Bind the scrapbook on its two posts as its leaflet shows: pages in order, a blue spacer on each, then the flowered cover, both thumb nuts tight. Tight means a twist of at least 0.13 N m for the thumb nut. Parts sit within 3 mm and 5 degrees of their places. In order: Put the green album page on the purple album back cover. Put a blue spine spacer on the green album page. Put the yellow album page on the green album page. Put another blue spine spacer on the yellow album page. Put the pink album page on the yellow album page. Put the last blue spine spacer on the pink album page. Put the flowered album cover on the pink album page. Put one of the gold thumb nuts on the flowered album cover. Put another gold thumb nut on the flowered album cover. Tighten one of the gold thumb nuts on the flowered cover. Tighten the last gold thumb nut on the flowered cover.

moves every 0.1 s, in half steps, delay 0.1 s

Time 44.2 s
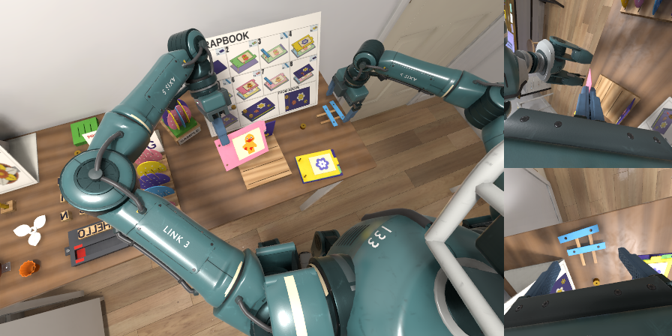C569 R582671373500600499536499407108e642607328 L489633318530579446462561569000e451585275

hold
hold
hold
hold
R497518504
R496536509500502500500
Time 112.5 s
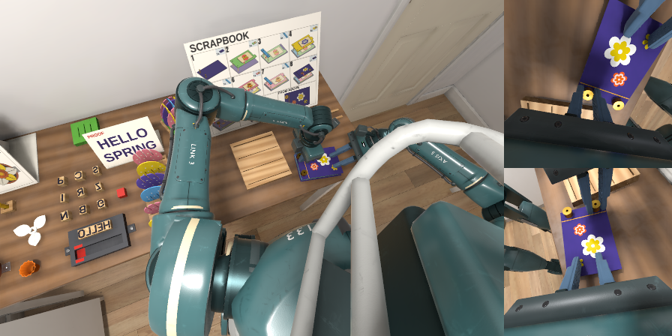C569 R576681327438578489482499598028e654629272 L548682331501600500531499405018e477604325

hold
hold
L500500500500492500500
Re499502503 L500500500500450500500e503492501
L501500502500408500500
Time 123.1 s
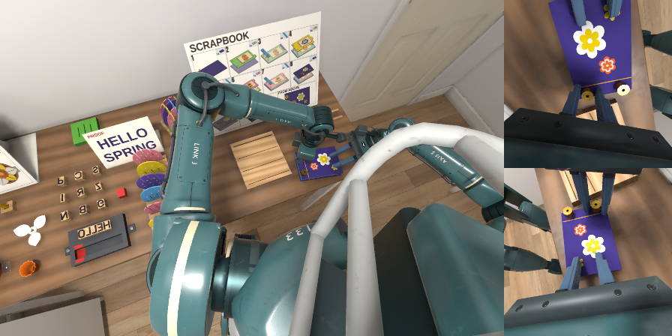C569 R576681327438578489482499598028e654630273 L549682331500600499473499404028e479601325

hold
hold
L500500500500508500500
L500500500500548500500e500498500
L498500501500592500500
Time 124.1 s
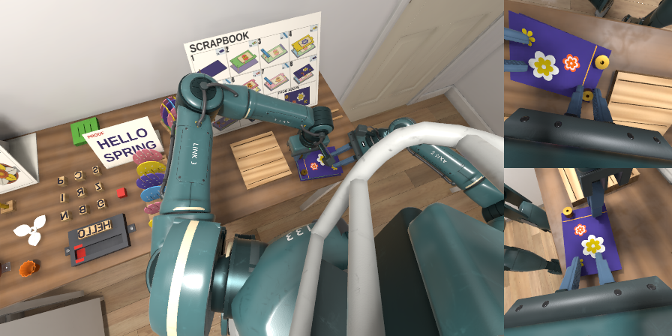C569 R576681327438578489482499598028e654629273 L549682331499600500401499483019e479601325

L499502503501616497500
L499502503499616498500
L499502503500614500500
L502500504500614500500
L502500504499614498500e500498500
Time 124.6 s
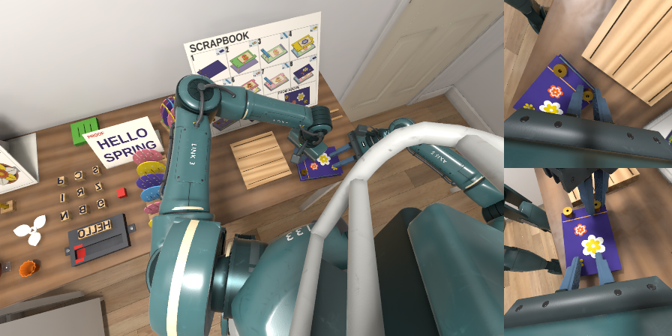C569 R576681327438578490482499598028e654630273 L548682331500600500432500573019e477603325

L502500504501616497500
L504500503501616497500
L503500501500614500500
L504500500500616500500
L504500500499616498500
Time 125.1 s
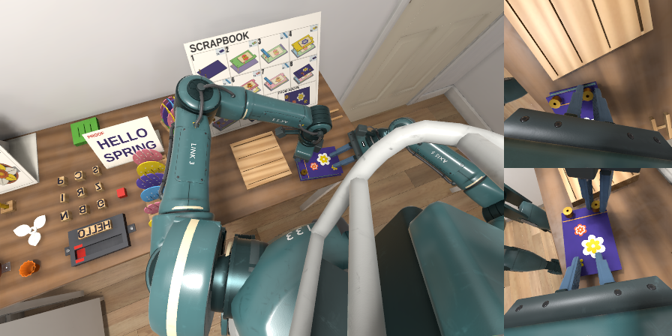C569 R576681327438578489482499598028e654629273 L548682331500600500543500590019e477603325

L504500500499616498500
L504500498499616498500
L504502498500616500500e504498500
L504502498500616500500
L504502498500614500500
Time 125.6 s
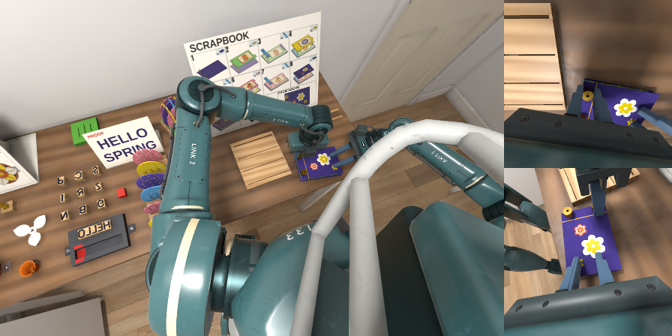C569 R576681327438578489482499598028e654629273 L548682331501600500599499513019e477604325

L503502496500616500500
L501502497499616498500
L501502497500614500500
L501502497500606500500
L499502498498568501500
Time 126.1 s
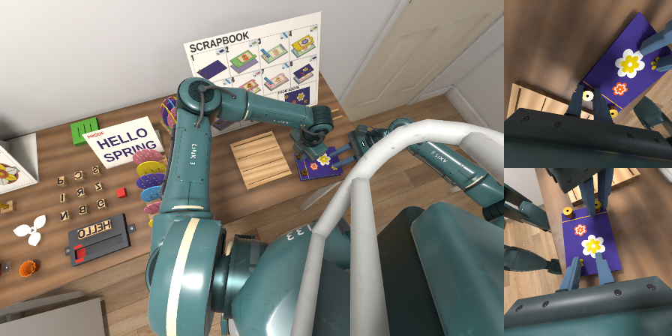C569 R576681327438578489482499598028e654629273 L548682331501600500549499413019e478605325

hold
L500502500500504500500
hold
hold
L500502500500498500515
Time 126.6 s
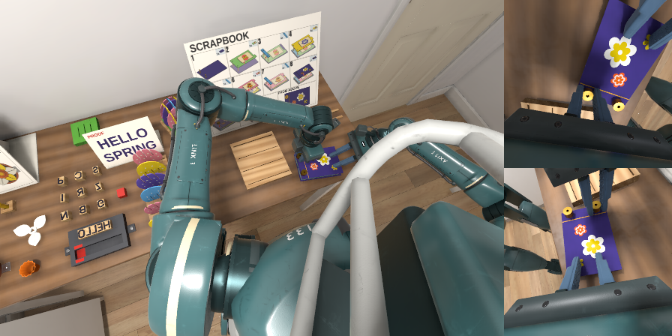C569 R576681327438578489482499598028e654629273 L549682331500600499530499405019e478605325

L500502500500498500510
hold
hold
L499500503500492500500
Re499502503 L499500503498452501500e502494499
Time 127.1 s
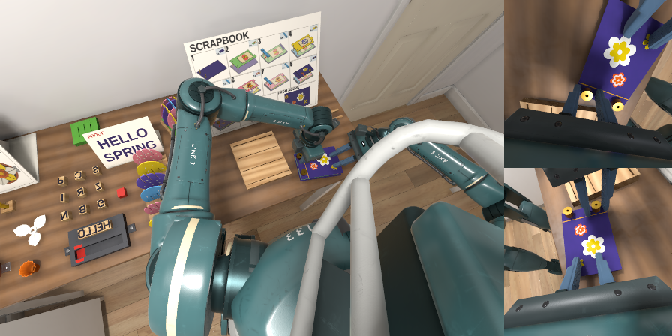C569 R576681327438578489482499598028e654629273 L549682331500600499531499405029e478605325

L499500503498408501500
L501500502500390500500
L501500502500384500500
L500500500500384500500
L498500501500384500500e500496500
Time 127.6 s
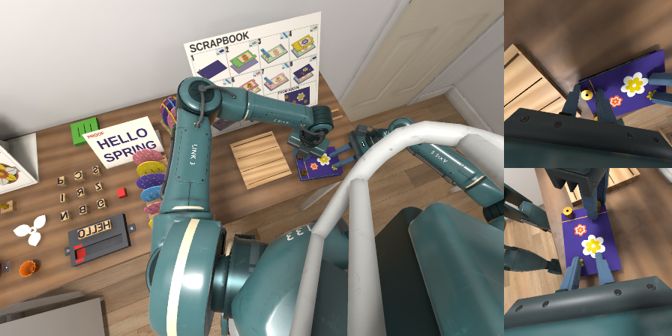C569 R576681327438578489482499598028e654629273 L548682331501600499594499466029e478604325

L498500501500384500500
L498502501498386501500
L500502500498384501500
Re498506501 L501502502500384500500e502494499
L501502502500386500500
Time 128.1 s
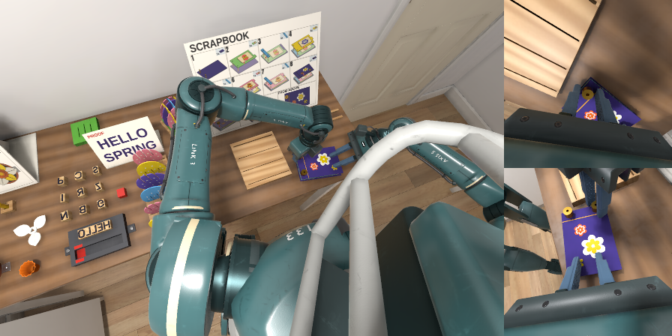C569 R576681327438578489482499598028e654629273 L549682330501600500573500568029e478604325

L501500502500386500500
L500500500500384500500
L500502500500384500500
L501502502500384500500e504496500
L501502502498384501500
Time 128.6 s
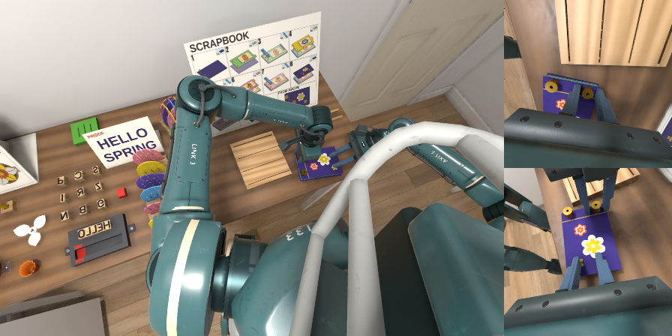C569 R576681327438578489482499598028e654629273 L549682331501600501473500596029e478603325

L500502500498384501500
L500502500500384500500
L500500500500384500500e504492500
L499500498498384501500
L500500500498384501500
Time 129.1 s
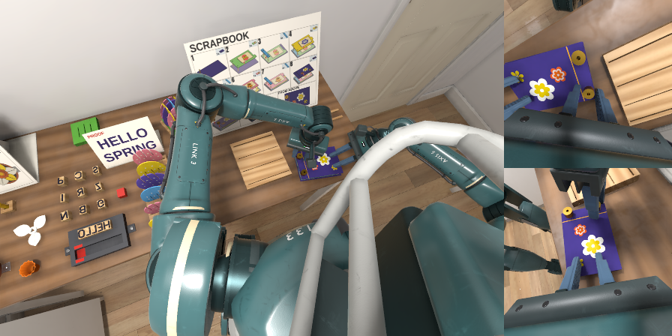C569 R576681327438578489482499598028e654629273 L549682332500600500405500530029e478602325

L501502502500386500500
L501500502500386500500
L501500502500386500500
L501500502498384501500e502490499
L500502500498392501500
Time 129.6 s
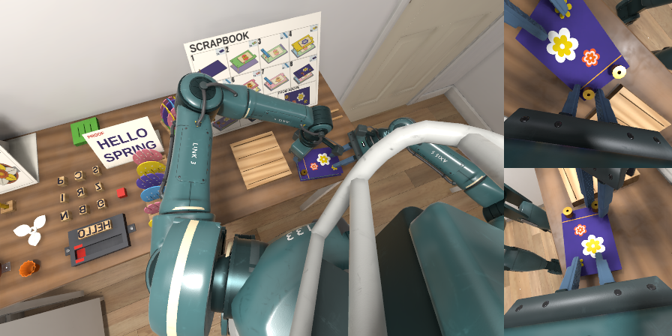C569 R576681327438578489482499598028e654629273 L549682332500600500429500430029e478601325

L500502500500432500500
L500500500500476500500
hold
hold
L501500502500500500482
hold
